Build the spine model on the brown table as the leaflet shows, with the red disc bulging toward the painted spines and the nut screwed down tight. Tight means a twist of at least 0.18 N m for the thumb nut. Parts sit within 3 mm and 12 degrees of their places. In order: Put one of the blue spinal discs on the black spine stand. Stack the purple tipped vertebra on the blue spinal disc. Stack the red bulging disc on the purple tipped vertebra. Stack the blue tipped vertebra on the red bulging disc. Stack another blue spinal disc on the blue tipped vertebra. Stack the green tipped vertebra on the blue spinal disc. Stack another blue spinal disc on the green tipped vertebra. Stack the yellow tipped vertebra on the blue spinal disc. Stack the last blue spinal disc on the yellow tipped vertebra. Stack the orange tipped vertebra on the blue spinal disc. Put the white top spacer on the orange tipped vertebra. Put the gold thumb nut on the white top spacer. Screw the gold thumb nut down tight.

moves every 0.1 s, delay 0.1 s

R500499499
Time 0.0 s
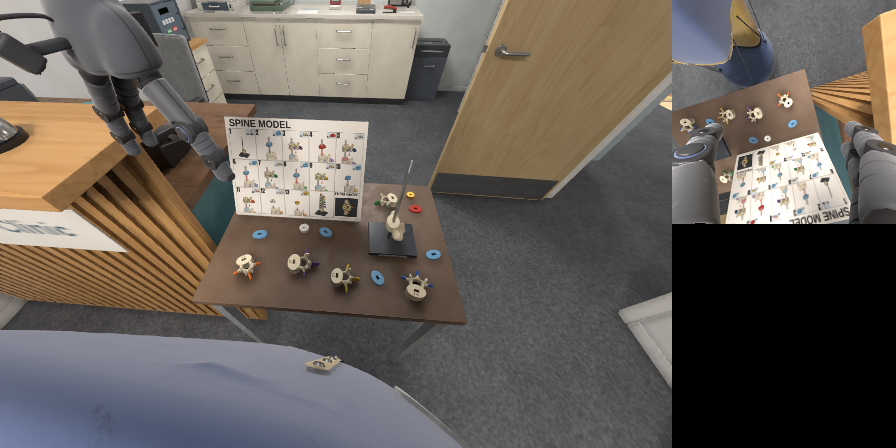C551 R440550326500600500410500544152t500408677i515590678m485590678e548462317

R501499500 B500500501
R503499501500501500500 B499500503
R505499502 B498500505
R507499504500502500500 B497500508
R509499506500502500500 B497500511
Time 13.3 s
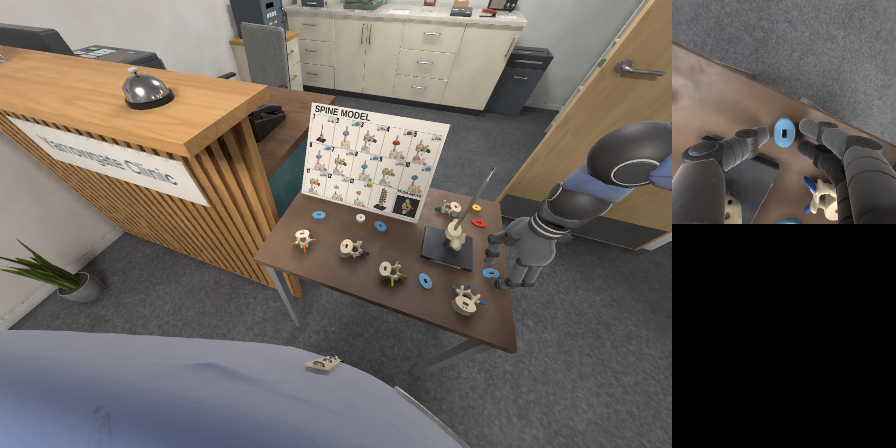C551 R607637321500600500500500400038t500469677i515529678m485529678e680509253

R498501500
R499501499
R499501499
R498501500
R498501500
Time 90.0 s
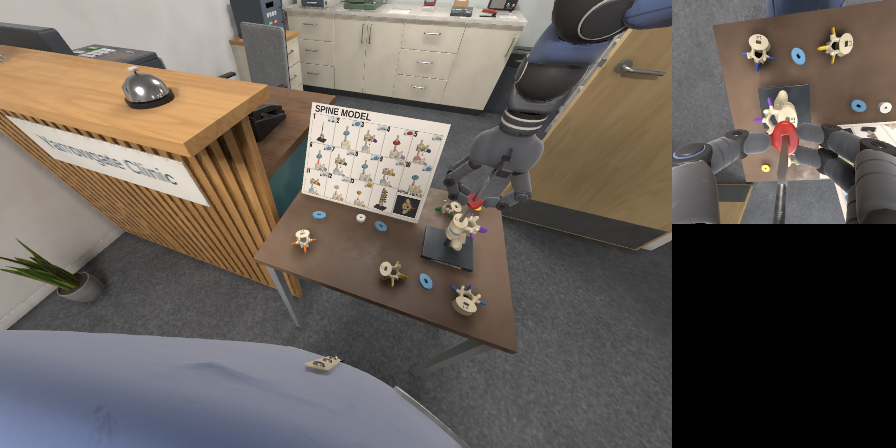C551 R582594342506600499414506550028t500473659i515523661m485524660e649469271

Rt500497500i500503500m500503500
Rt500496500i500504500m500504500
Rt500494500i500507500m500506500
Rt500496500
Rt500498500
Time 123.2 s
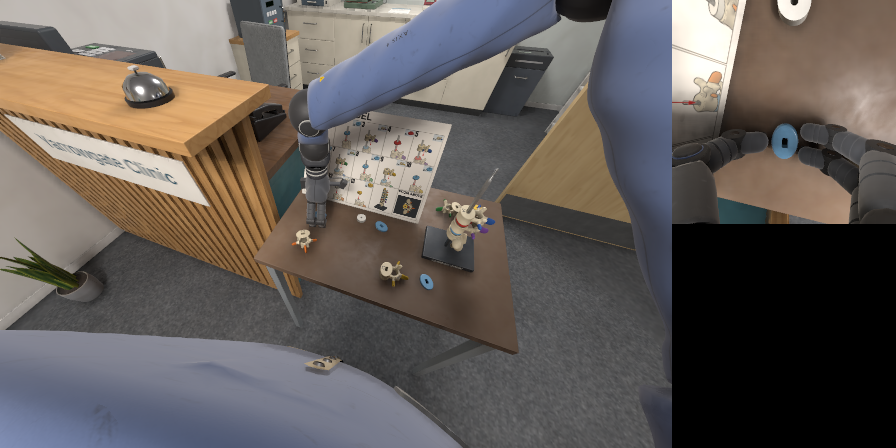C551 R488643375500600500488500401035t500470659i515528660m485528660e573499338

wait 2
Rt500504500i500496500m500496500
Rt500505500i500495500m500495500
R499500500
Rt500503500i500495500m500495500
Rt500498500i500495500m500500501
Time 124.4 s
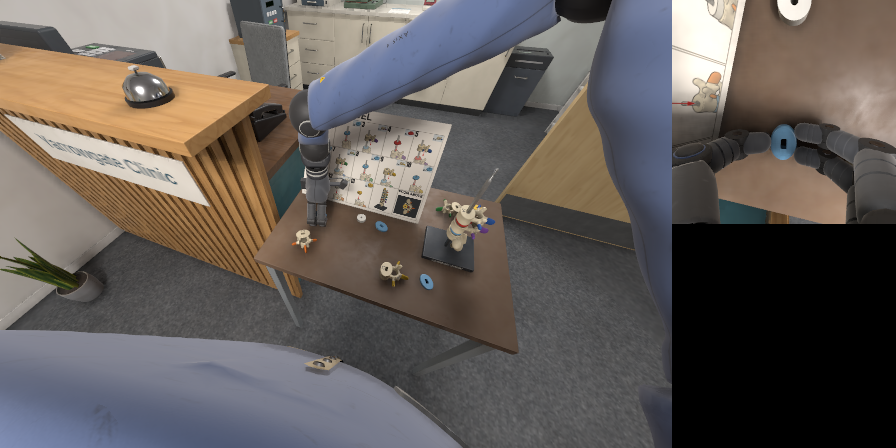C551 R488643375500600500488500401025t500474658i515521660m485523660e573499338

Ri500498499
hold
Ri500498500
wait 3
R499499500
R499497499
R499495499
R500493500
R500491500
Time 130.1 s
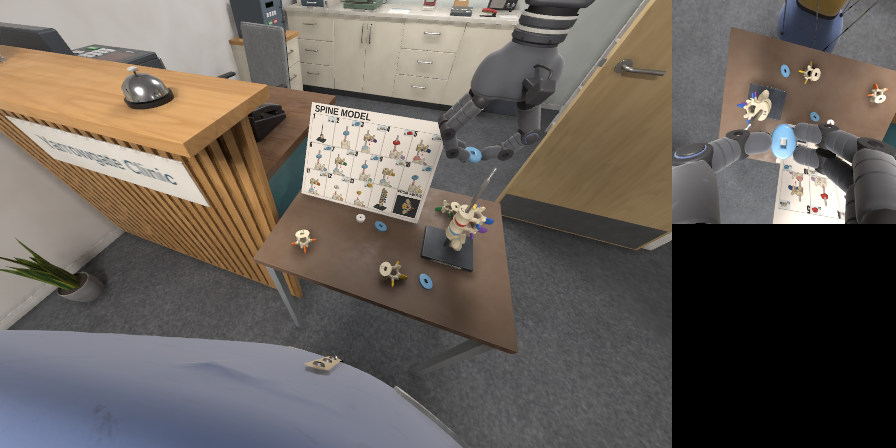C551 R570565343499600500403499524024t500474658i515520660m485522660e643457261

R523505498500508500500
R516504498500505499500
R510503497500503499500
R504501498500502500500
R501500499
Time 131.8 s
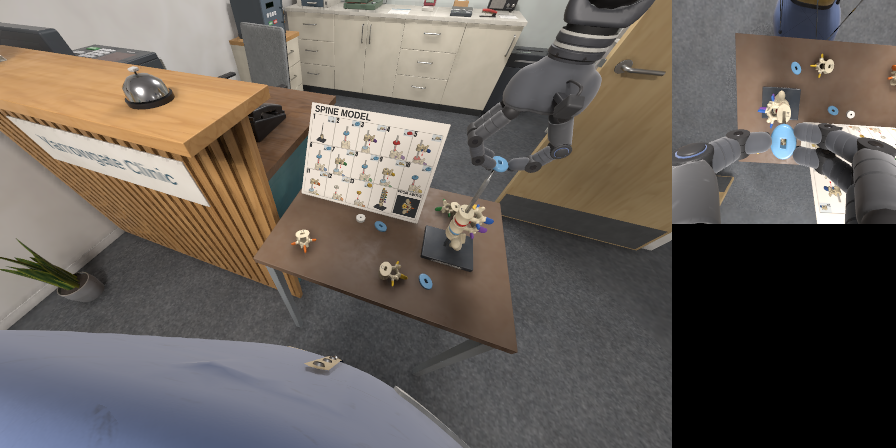C551 R581568342499600500406499535024t500474659i515520660m485522660e648460257

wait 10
R498499500
R498500499500501499500
R497501499
R497501499500500499500
R498501499
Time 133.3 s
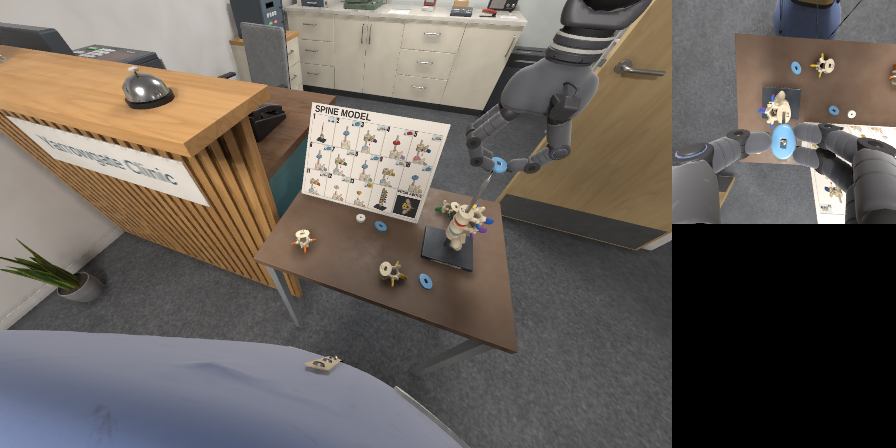C551 R580569341500600500407500536024t500474659i515520660m485522660e648460258

R499502499
R499502500
R498501500
R498501499
R498502499
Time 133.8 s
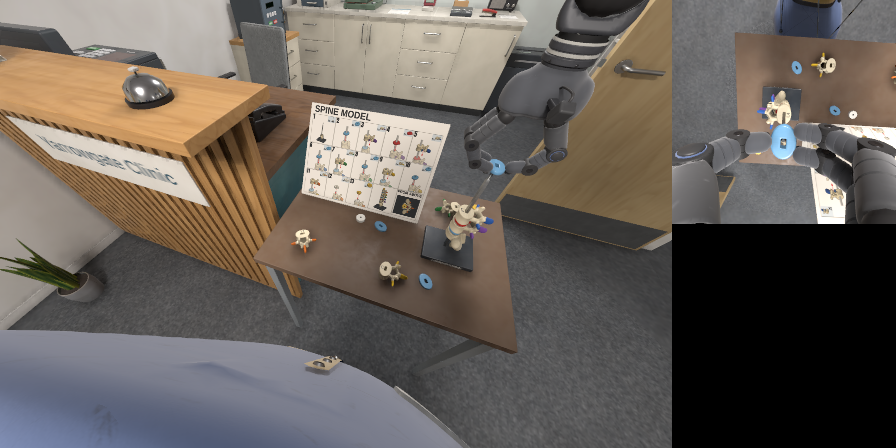C551 R580570341500600499407500536024t500474659i515520660m485522660e648460258

R499502499
R499503499
R499504499t500504498m500498500
R499504499
R499504500
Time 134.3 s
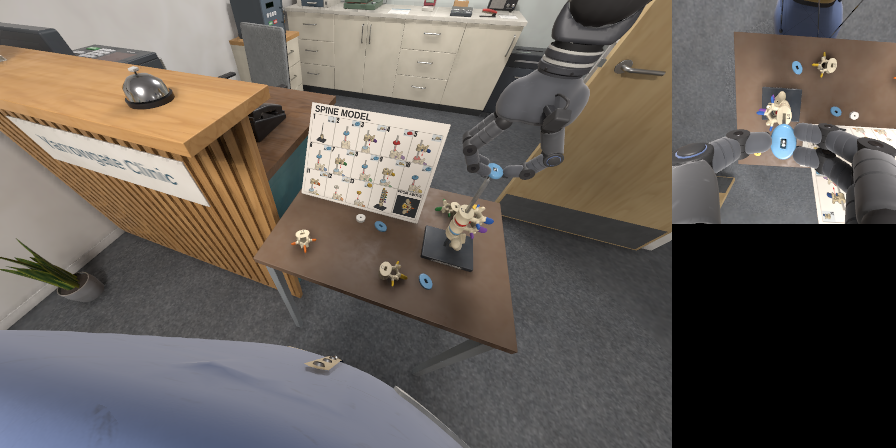C551 R581573341500600499407500536024t500474659i515520660m485522660e649462259

R498504500e501502501
R498504499e501501500
R499503499
R500503499
R499504500
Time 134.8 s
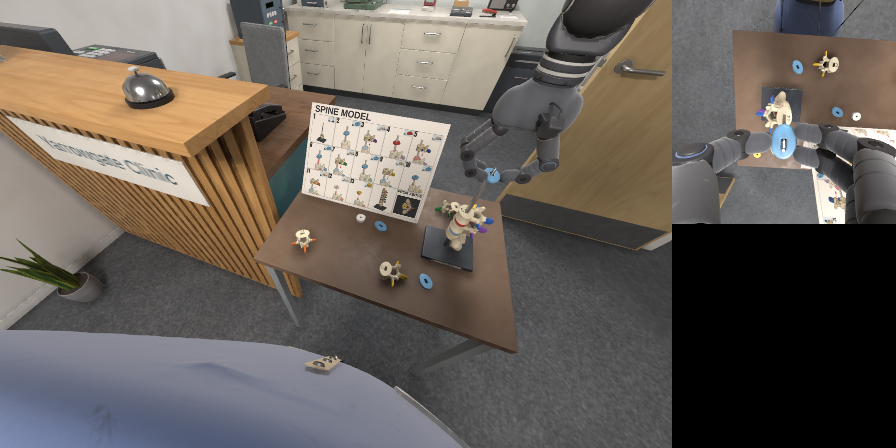C551 R581576341500600499407500536024t500475659i515521660m485522660e649462260

R498504500
R498503500
R499503500
R499504500
R498504500
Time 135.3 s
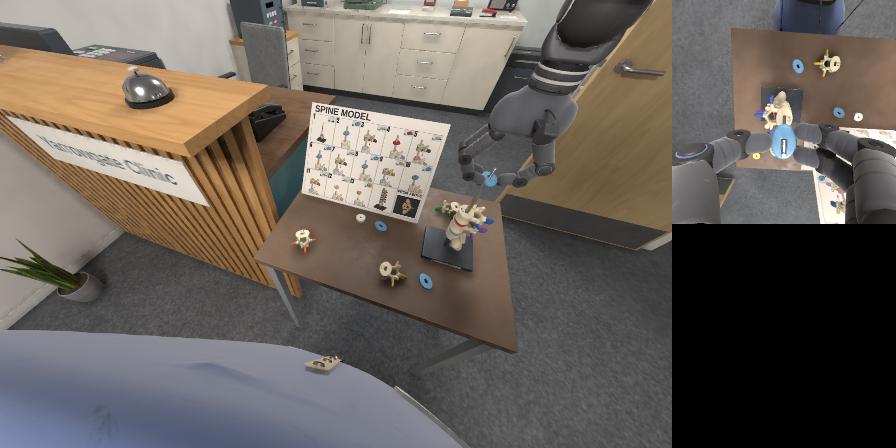C551 R581579342500600499407500536024t500475659i515521660m485522660e650464261

R498503500
R498503499
R499504499
R499504499
R499504499
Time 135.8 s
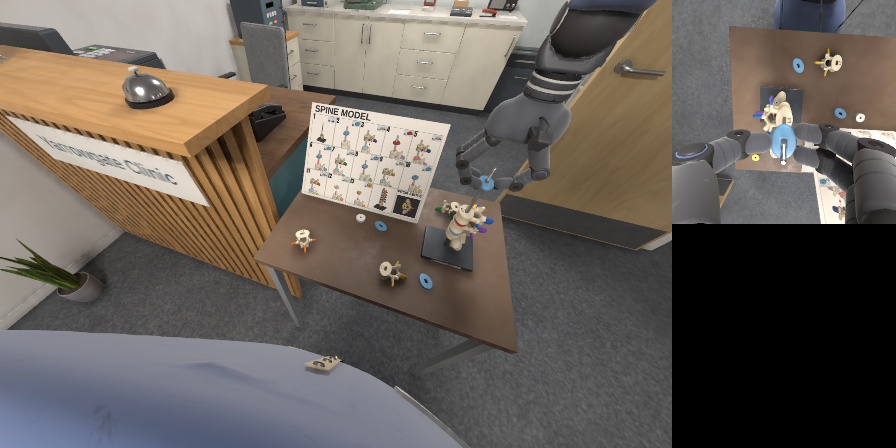C551 R581581341500600499407500536024t500475659i515521660m485522660e650465262

R499504499
R499505499
R499505499
R499505499
R498504499
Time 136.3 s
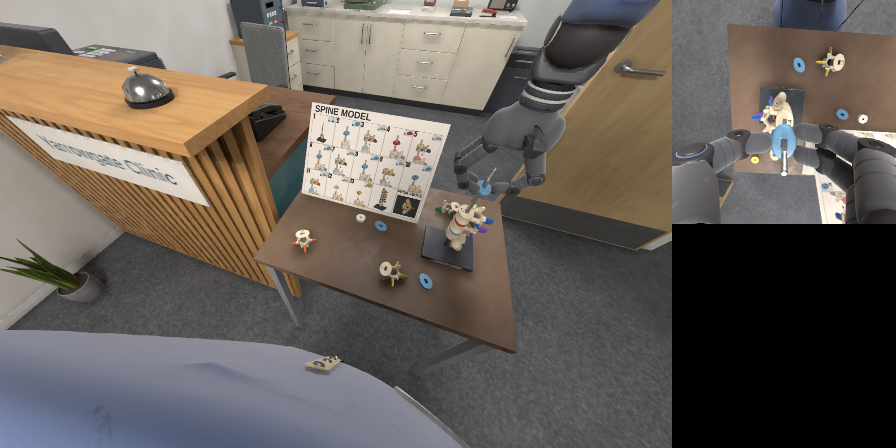C551 R581585341500600499407500536024t500475659i515521660m485522660e651467264

R498504500m500496498
R498504500e501502501
R499505500
R499504500
R498504500
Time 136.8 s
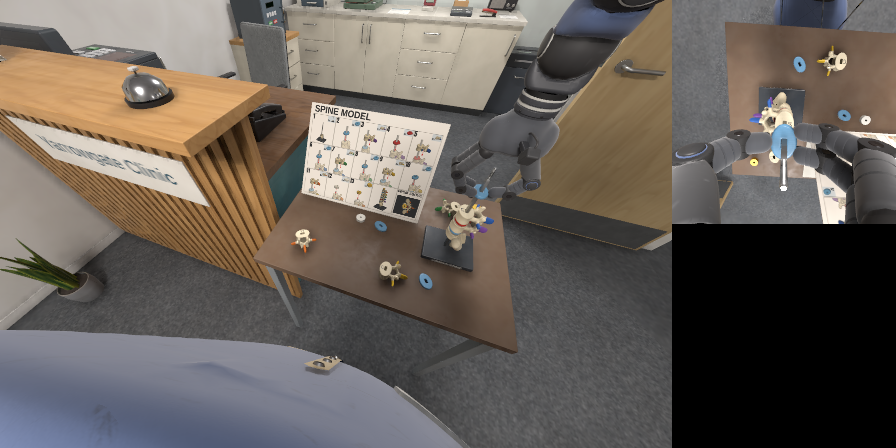C551 R581587341500600499407500536024t500475659i515521660m485522660e651468265

R498504499
R498505499
R499505500
R499504500
R498504500
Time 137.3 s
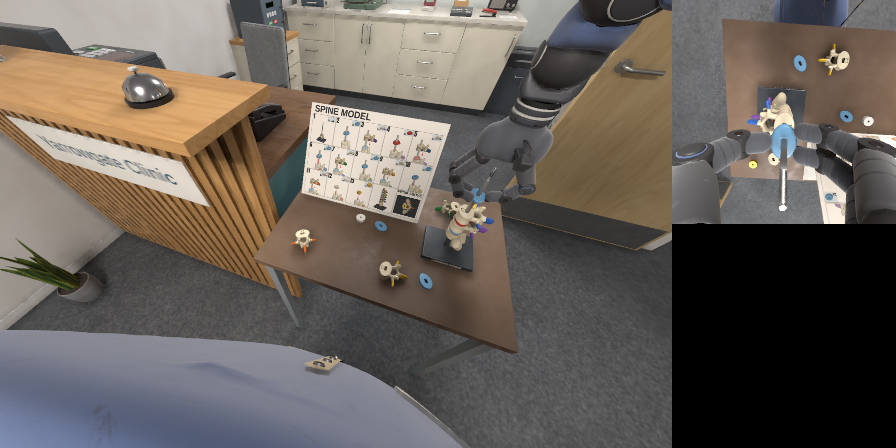C551 R581590341500600499407500536024t500475659i515521660m485522660e652469266

R498504499
R498504499
R498504500i500499500m500497499
R498504500
R498503500
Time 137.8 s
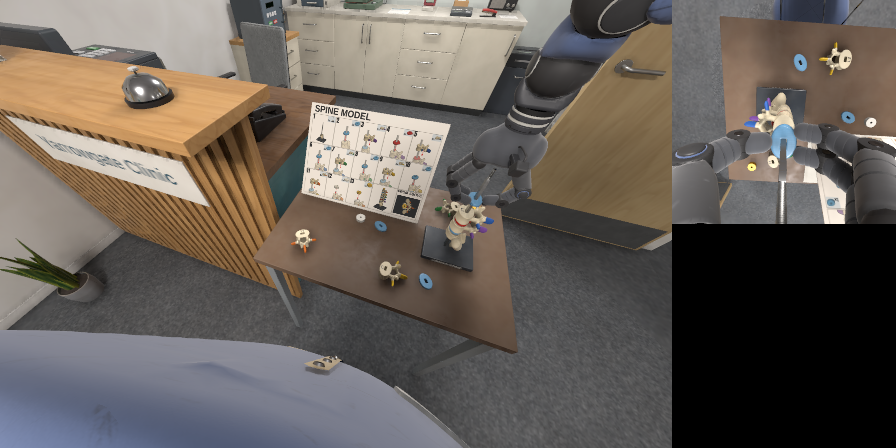C551 R580593342500600499407500536024t500475659i515521660m485522660e652471268

hold
R498501499
hold
hold
hold
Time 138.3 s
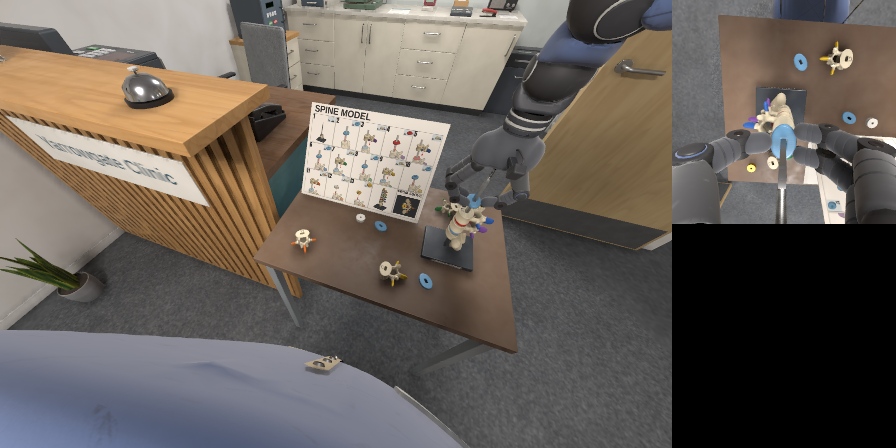C551 R580594341500600500407500536024t500475659i515521660m485522660e652471268

Rt500502499m500498499
Rt500501500i500499500m500499500
Rt500498500i500502500m500502500
Rt500497500i500503500m500503500
Rt500496500i500505500m500504500
Rt500494500i500509500m500507500
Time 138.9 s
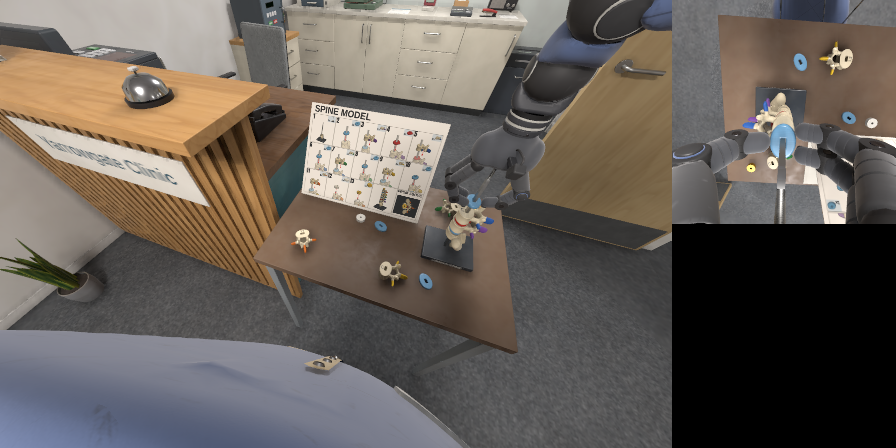C551 R580594341500600500407500536032t500471659i515524660m485525660e652471268

Rt500496500i500507500
hold
hold
hold
Rt500501500
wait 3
R499493500
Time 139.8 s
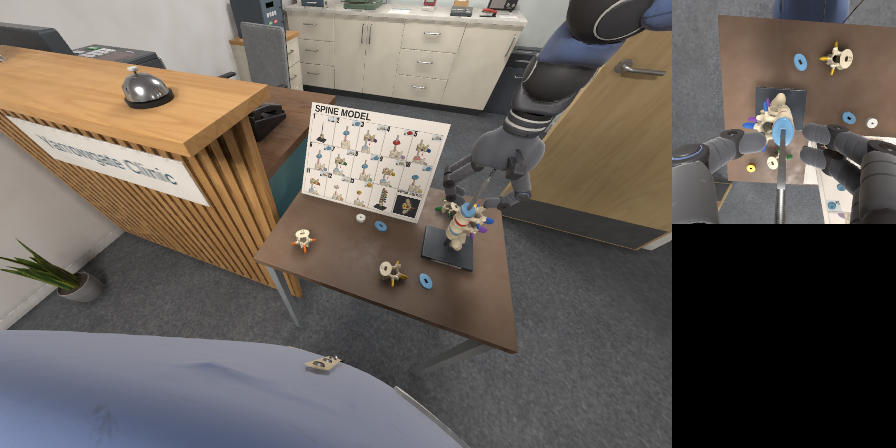C551 R580594341500600499407500536040t500468659i515530660m485530660e652471268

R499487500e499494494
R499486499e498493493
R498489499
R499494500
hold
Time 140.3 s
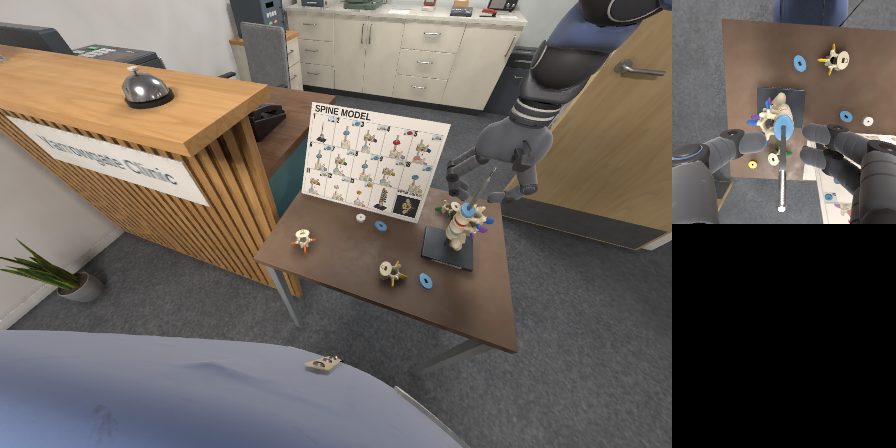C551 R580589341500600500407500536039t500468659i515530660m485530660e651468266

hold
hold
Ri500501500
Rt500493507i500507507m500507507
Rt500477516i500526517m500526517
Rt500455518i500546518m500546518
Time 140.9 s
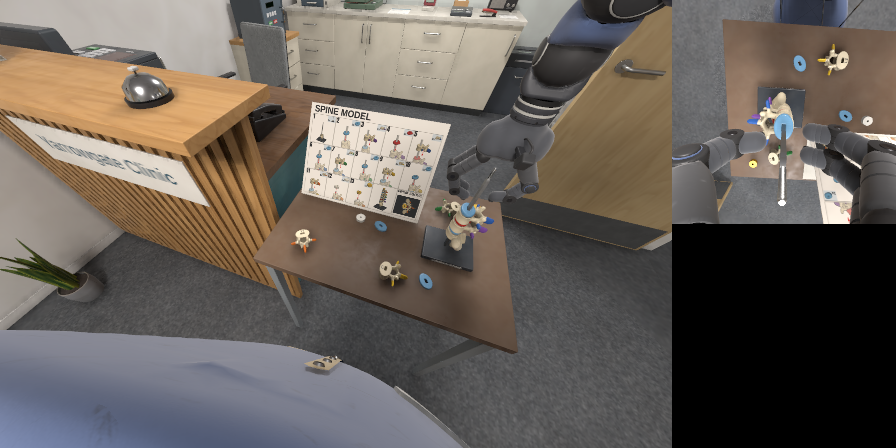C551 R580589341500600499407500536049t500464663i515535665m485535665e651468266

Rt500455511i500549509m500549509
Rt500465502
Rt500482497i500515498m500515498
hold
Rt500498499
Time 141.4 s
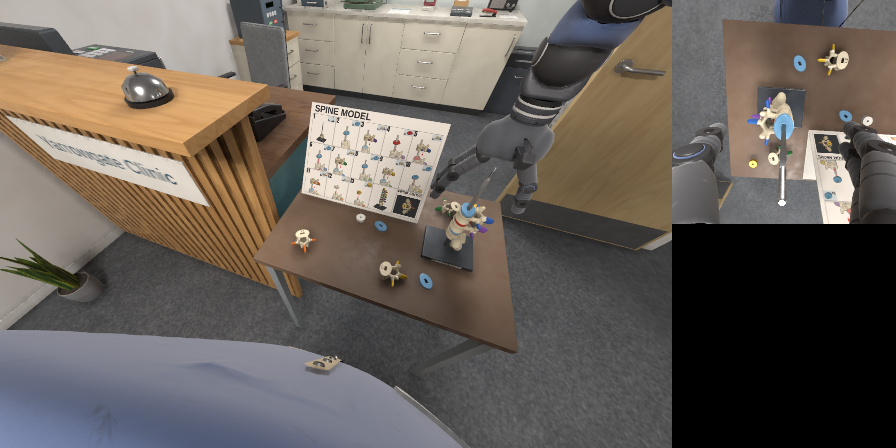C551 R580589341500600499407500536152t500409677i515590678m485590678e651468266

R498498500t500501500i500499500m500499500
R498493499t500502500i500498500m500498500
R499488499500501500500t500505500i500496500m500496500
R499481500500503500500t500503501i500498501m500498501
R500474500501504500500t500504501i500497501m500497501
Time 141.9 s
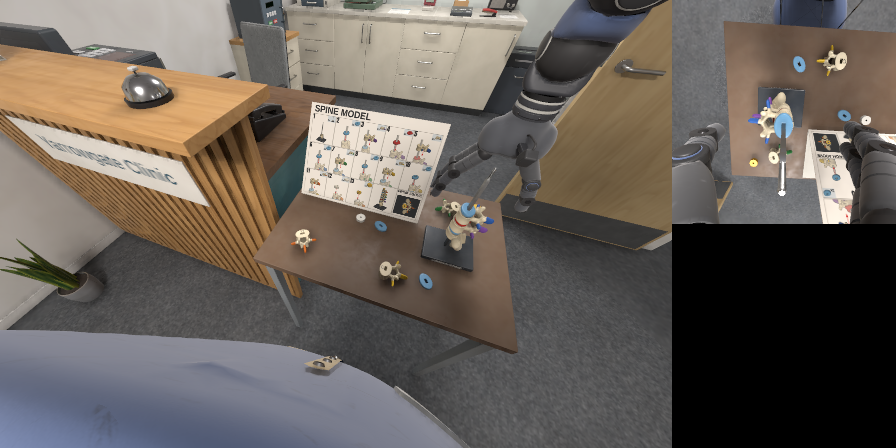C551 R581586341500600499407500537152t500412677i515587678m485587678e651467264

R500467499501507500500t500504500i500495500m500495500e497487485
R501464500500510500500t500507499i500492499m500492499e495485485
R503464505499513500500t500509499i500490499m500490499e494488490
R507468511499515500500t500500501i500501500m500501500e495491494
R509473515500516500500t500503501i500498501m500498501e491489496
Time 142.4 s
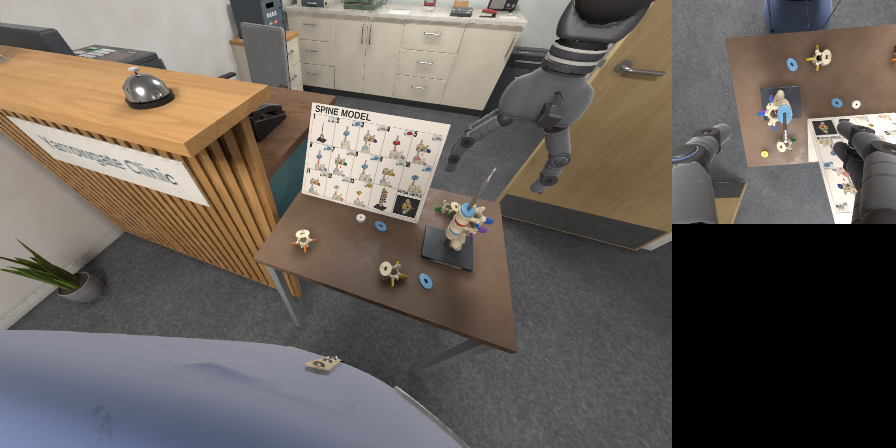C551 R582568343500600500415500553132t500422677i515577678m485577678e648460257

R510478517500517499500t500502500i500493500m500493500e484482495
R511482517500516499500t500510499i500489500m500489500e485486499
R511486518500516499500t500509499i500490499m500490499e493495503
R512493518500516500500t500508499i500491499m500491499e498502508
R512500518500516500500t500505500
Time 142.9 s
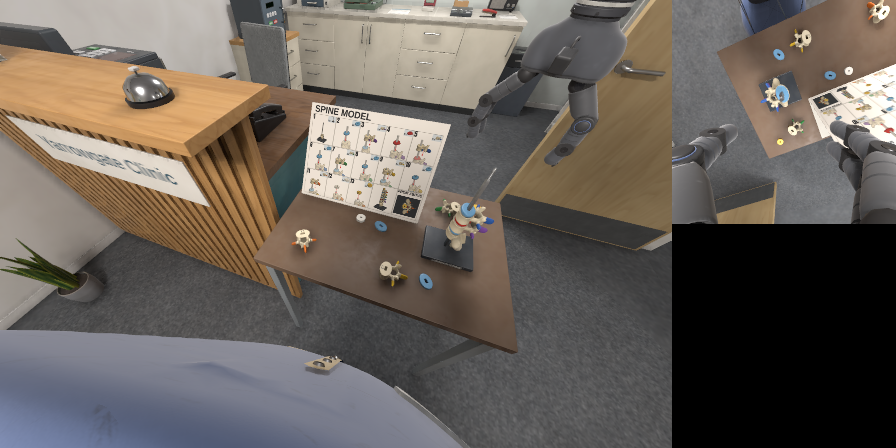C551 R590558354499600500438500579112t500431677i515566678m485566678e643454258

R511506517500516500500t500505500i500495500m500495500
R511510517500517500500t500507500i500494500m500494500
R511514518500517500500t500508500i500494501m500494501
R511517518500516500500t500509500i500491500m500491500e506515515
R511520518500515501500t500508500i500495500m500495500e507516514
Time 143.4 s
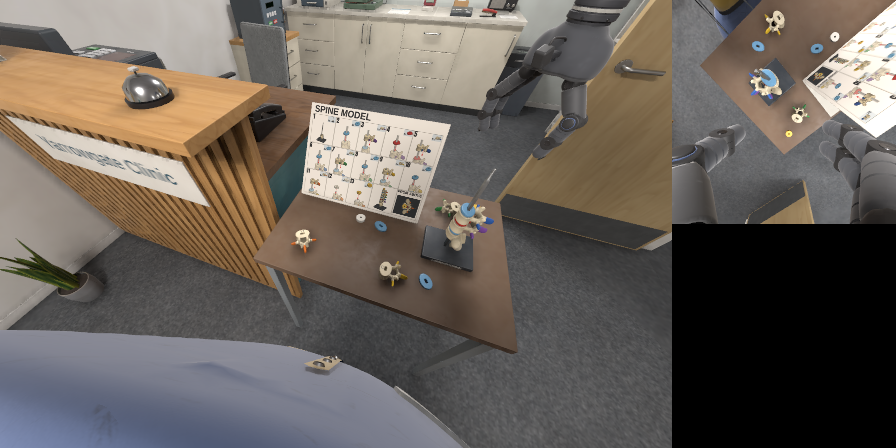C551 R596564363498600499463501593095t500440677i515558678m485558678e644461265

R511522518501516501500t500507500i500492500m500492500e509519515
R511527517500516501500t500506500i500495500m500495500e511522516
R510529517500516501500t500507500i500495500m500495500e511524516
R507532515501514501500t500504500i500495500m500495500e512525515
R503533511501513501500t500505500i500495500m500495500e512525513
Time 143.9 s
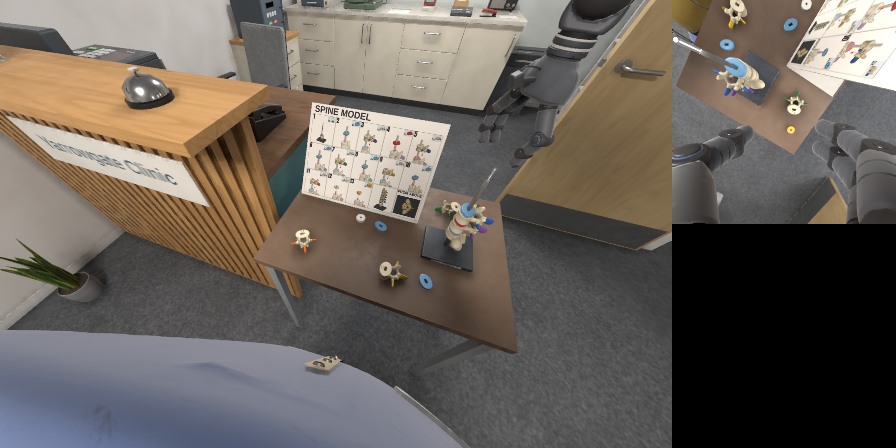C551 R603579372496600499493501600076t500451677i515549678m485549678e649472274

R500534507501511500500t500505500i500495500m500495500e511525512
R498536504501508500500t500505500i500495500m500495500e510525512
R496536503501507500500t500501500i500499500m500499500e509524512
R497536503501506500500t500504500i500496500m500496500e507523513
R497537503501505500500t500501500i500499500m500499500e507524513
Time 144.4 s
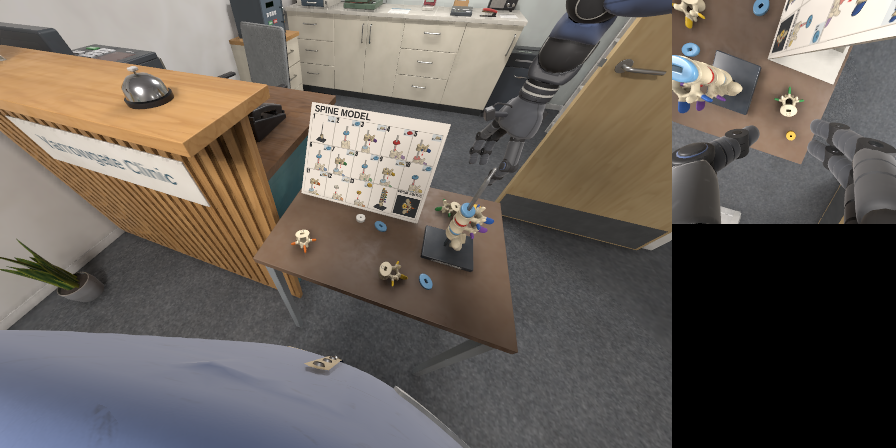C551 R603599376495600500510500599065t500456677i515543678m485543678e653484281

R495537502501505500500t500504499i500497499m500497499e506524513
R496536501500504500500t500501500i500498500m500498500
R497534501500503500500t500503500i500498500m500498500
R497531501t500500501i500500501m500500501
R497525500i500499500m500499500e503516508
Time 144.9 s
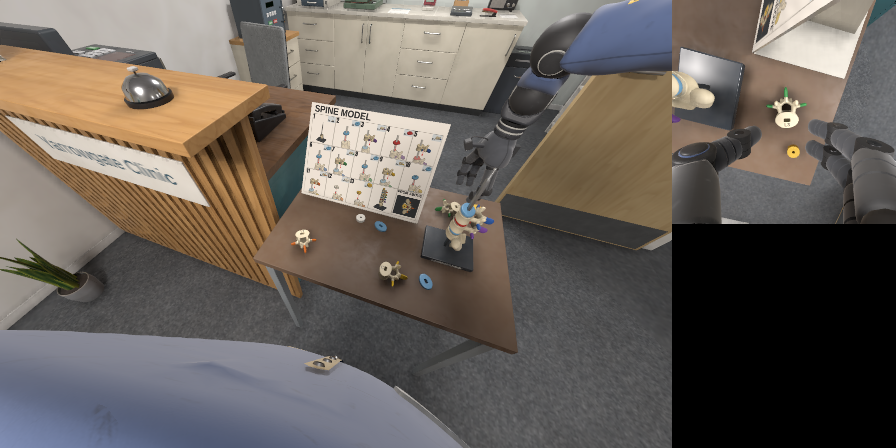C551 R601620377495600500518501598058t500460677i515540678m485540678e655496288

R497517500t500499500e501511506
R497510500e501508504
R498505500
R499501500
R499500499
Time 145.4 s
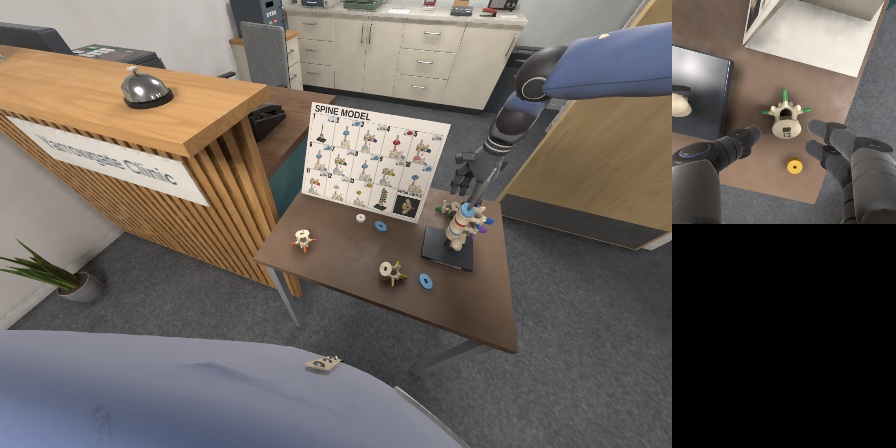C551 R601627378495600500518500598058t500459677i515540678m485540678e655499290

R499499499
hold
hold
hold
R499502499
R500505499t500501500
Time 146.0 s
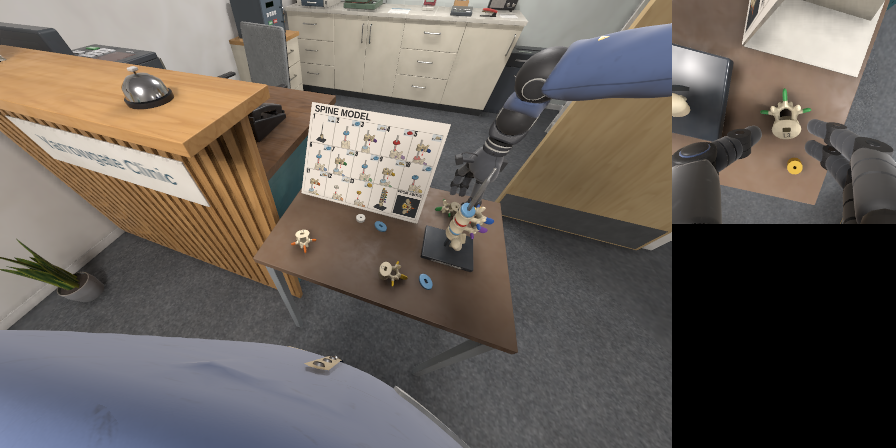C551 R601628377495600501518500598058t500459677i515540678m485540678e656499290

R500509500t500504499i500497500m500497500
R499512501t500502500i500498500m500498500
R498514501t500503500i500498500m500498500
R499513500501501500500t500499500m500499500e505516503
R499509499m500500501e508520501
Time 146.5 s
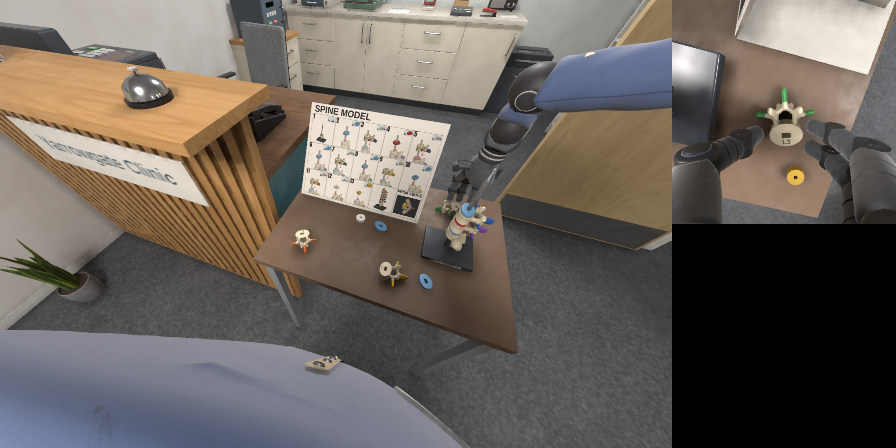C551 R601636378495600501519500598053t500462676i515538678m485537678e657504291

R499506499m500501500e507519501
R499504499e503511502
Re501506502
R498499500
hold
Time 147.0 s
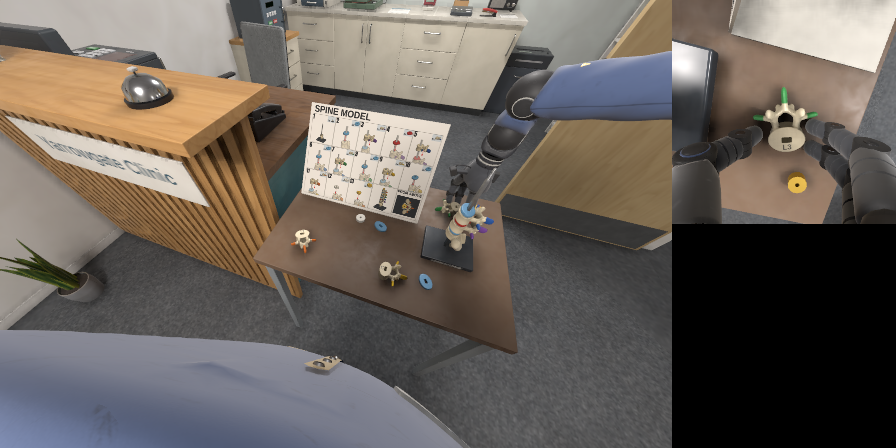C551 R601637378495600501519500598055t500461676i515537678m485538678e659509292

hold
Rm500499500
hold
Rt500505500i500495500m500495500
Rm500495500
Ri500495500m500495500
Rt500505500i500495500m500495500
Rt500505500i500495500m500495500
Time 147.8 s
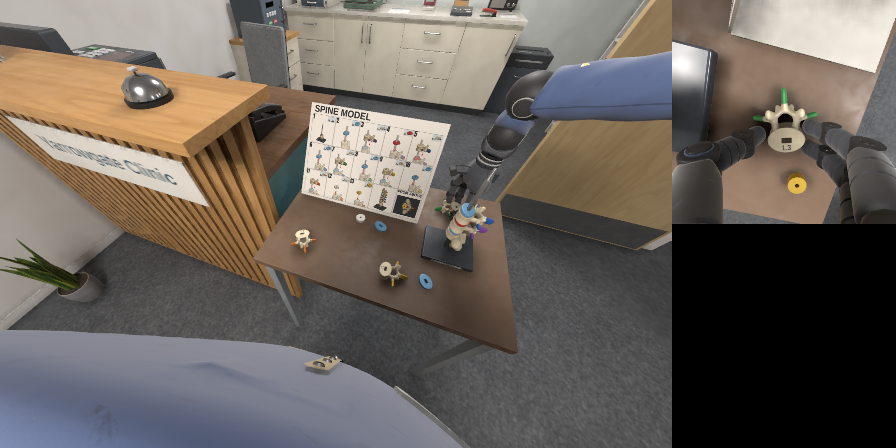C551 R601637378495600501519500598043t500466676i515532678m485532678e659509292

Rt500505500i500495500m500495500
Rt500505500i500495500m500495500
Rt500501500i500499500m500499500
Rt500505499i500497499m500496499
Rt500509497i500494498m500493498
Rt500512496i500491497m500491497
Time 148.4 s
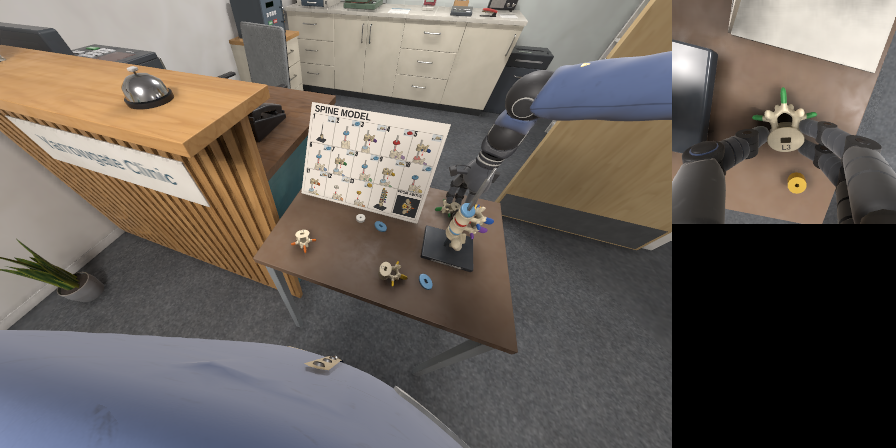C551 R601637378495600501519500598036t500470677i515528678m485529678e659509292

hold
Rt500512497i500491498m500490498
Rm500491498
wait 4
R499493500500499499500
R500487500500498499500
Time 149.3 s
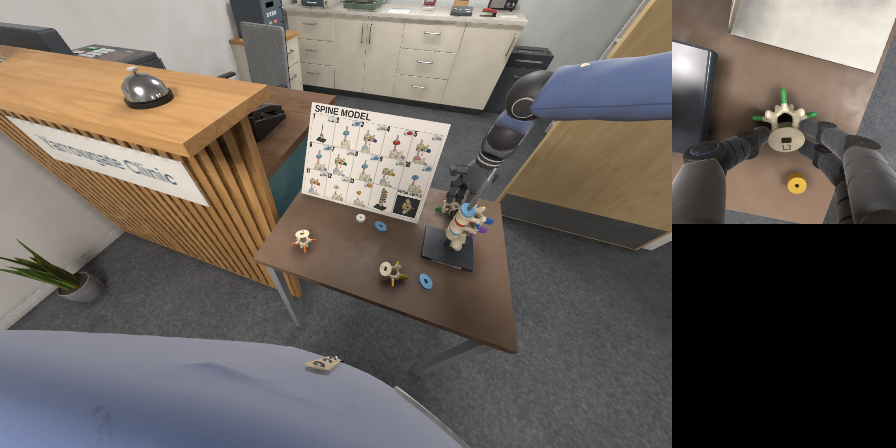C551 R601637378495600501518500598035t500471676i515528678m485528678e658508292

R500481499500497500500
R500477498500496500500
R500471499500494500500
R500466500499491500500e495481495
R501464499499488500500e493477494
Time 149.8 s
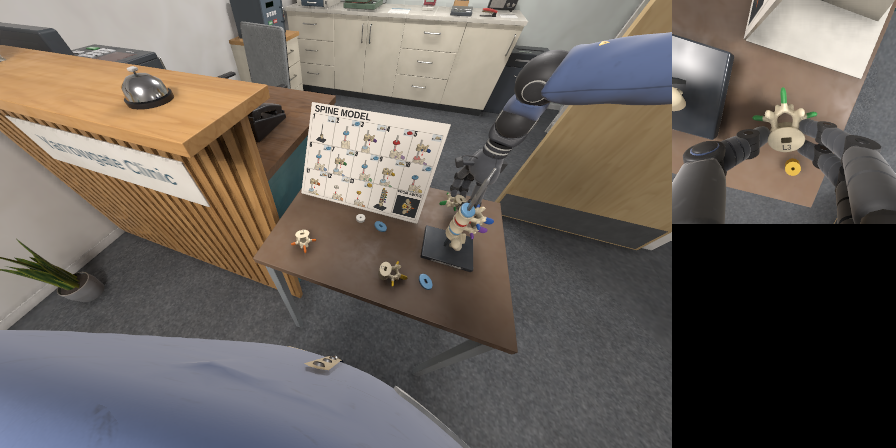C551 R602623378495600501508500600035t500471676i515528678m485528678e657500288

R501465499500486499500
R501467498500484500500
R501468498499482500500
R500471498499482500500e492481495
R498473498500482500500e491481496
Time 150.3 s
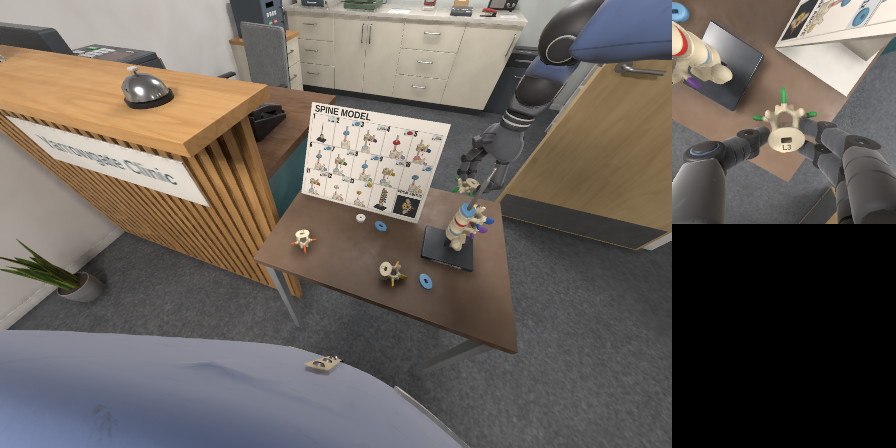C551 R603606377495600499477500597035t500471676i515528678m485528678e654488284

R499476498500483499500e492483496
R500478498500483499500e492486498
R500480498499482500500e493487497
R499481498499482500500e492487498
R498480498500482500500e492487497
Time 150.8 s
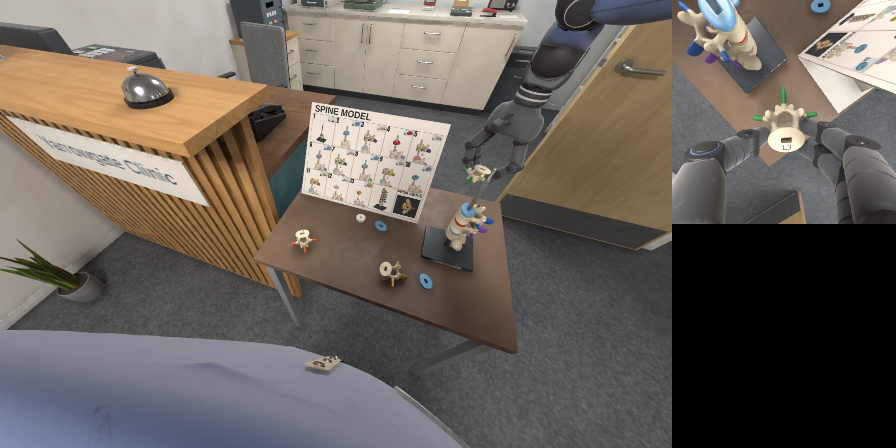C551 R603596376496600497448500586035t500471676i515528678m485528678e650479281

R498480498500482500500e492487497
R499481498500483500500e491487498
R500482499500483499500
R499482499500482499500
R498482499499482500500
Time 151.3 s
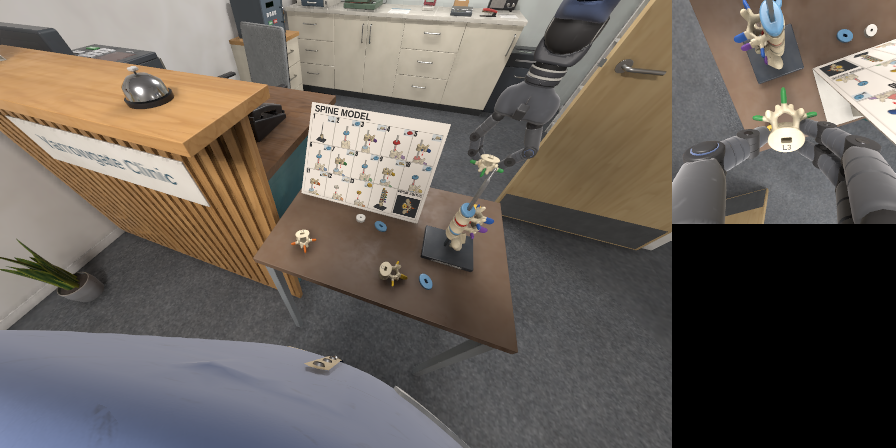C551 R603585375497600496421500561035t500471676i515528678m485528678e645471278

R499482498499483500500
R500482498500483500500
R499482497500482500500e490486496
R498481497500482500500
R496481496500482499500
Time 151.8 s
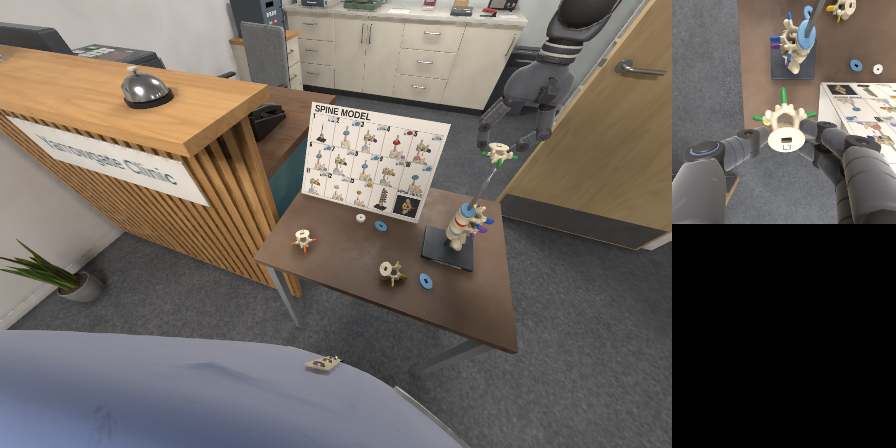C551 R603577374498600495406500534035t500471676i515528678m485528678e640463276

R496481494500482499500
R494481493500483500500
R493480491500483500500
R492481490499482500500e489485491
R491481489499482500500e488484491
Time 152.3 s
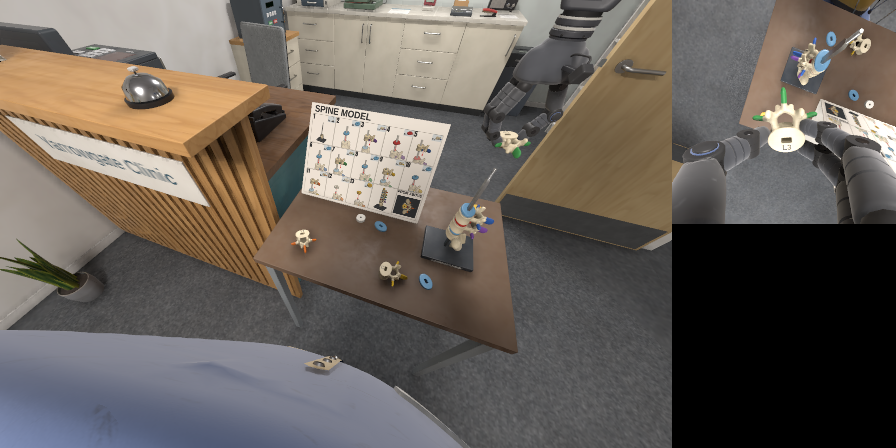C551 R601568371500600495400500501035t500471676i515528678m485528678e635455271

R490482488500482500500
R490484487500483500500
R490487486499483500500
R489488487499482500500
R489491487500482500500
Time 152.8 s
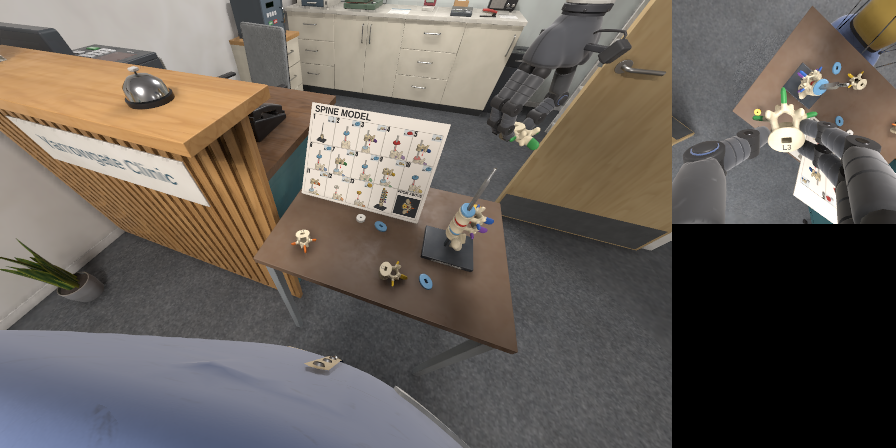C551 R597560364502600495406500467035t500471676i515528678m485528678e631448264

R489493486500482500500e495491489
R488497485500483500500
R487499485500483500500
R487501482500482500500e509503493
R486502480500482500500e516509494
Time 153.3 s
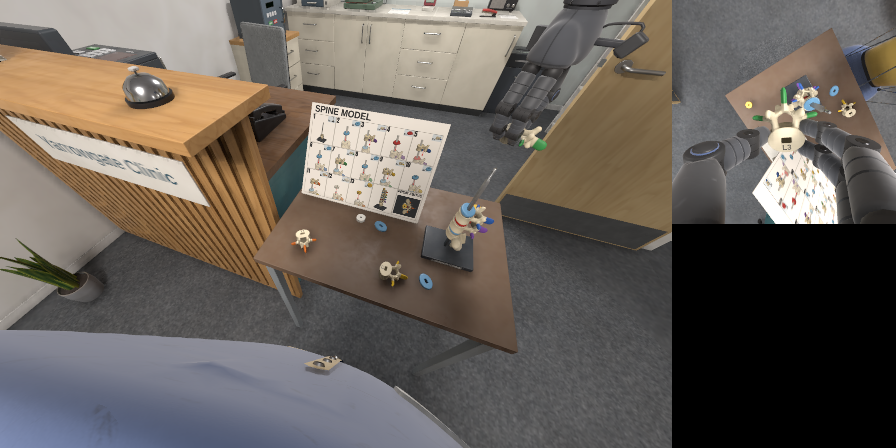C551 R590558355504600496424500435035t500471676i515528678m485528678e631445258

R485504479500482501500
R484505479499483501500
R485504481499485500500
R486504484500487500500
R490503488500491501500
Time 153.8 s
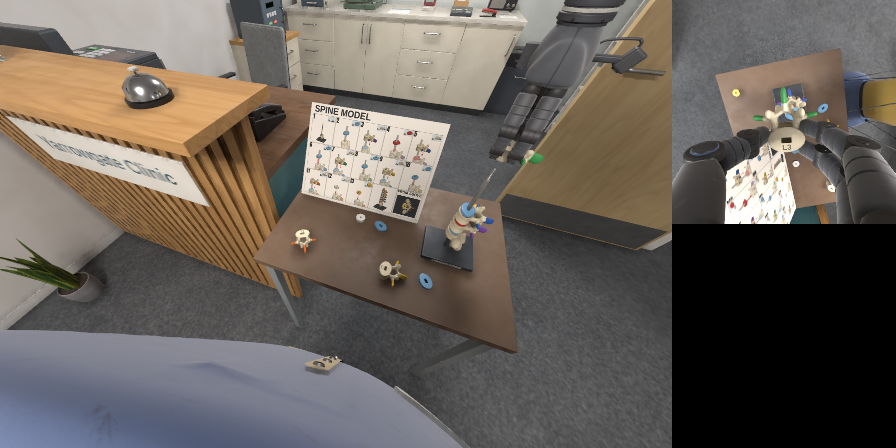C551 R583561345504600498447500415035t500471676i515528678m485528678e634446254

R494502491500495501500
R497501495500497500500
R498500498
R498499499
R498499499
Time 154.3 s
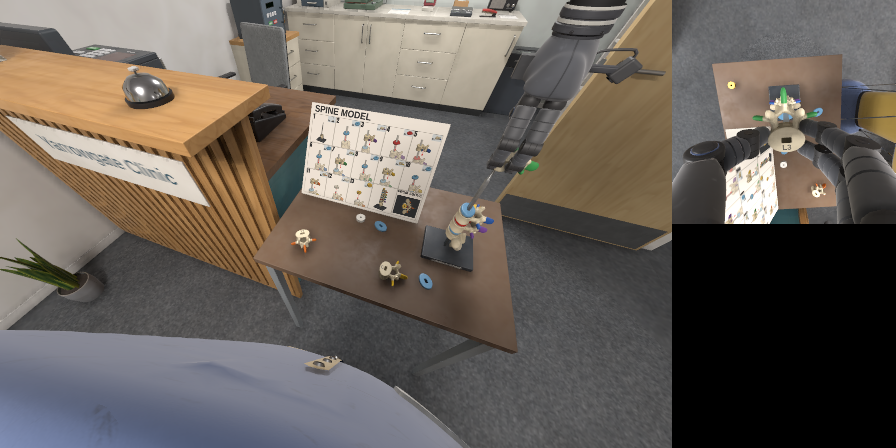C551 R581562343504600498452500412035t500471676i515528678m485528678e635446253

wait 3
R498499499
R498500498
R499501498
R499501499
R499501500
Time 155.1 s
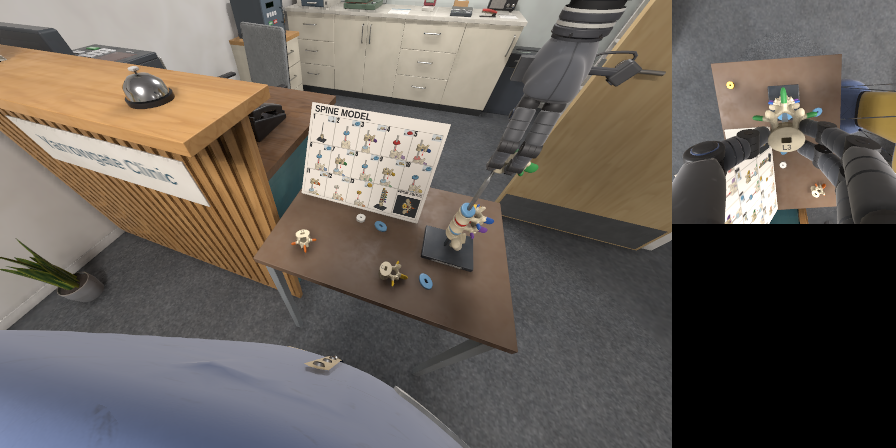C551 R581563342504600498452500412035t500471676i515528678m485528678e636447253

R499501500
R498501500
R498501499
R498501499
R499502500
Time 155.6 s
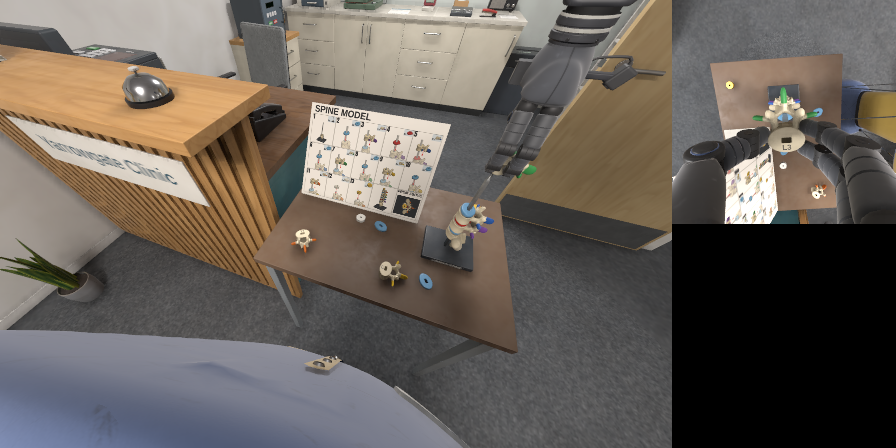C551 R581564342504600498452500412035t500471676i515528678m485528678e636447254

R499503500
R499503500e501501502
R499504499e501501501
R498504499
R499504499
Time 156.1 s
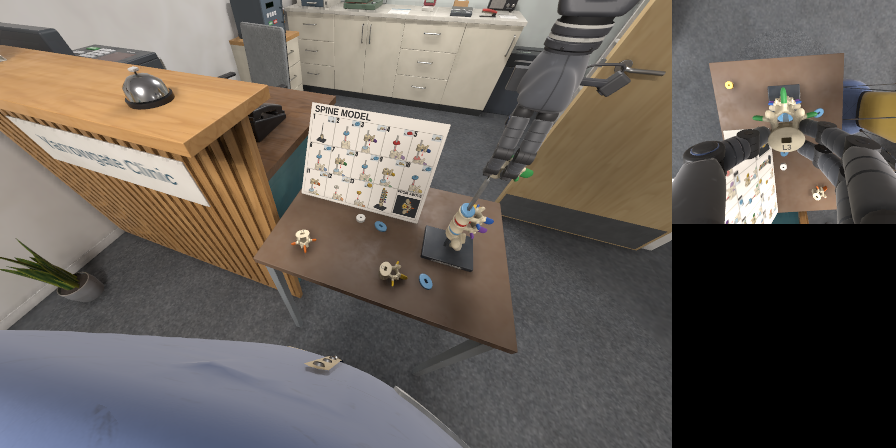C551 R581567343504600498452500412035t500471676i515528678m485528678e636448255

R499504500
R499504500
R498503500
R498502499
R498502499
